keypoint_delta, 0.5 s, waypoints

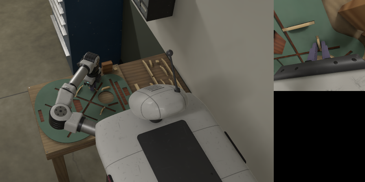R -142 1386 1103, 0 100 0, 37 0 93, 15. Base. Camera 1404, 6 78 62, 100 -7 0

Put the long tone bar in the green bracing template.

R503474501499499499500499499 B500500500
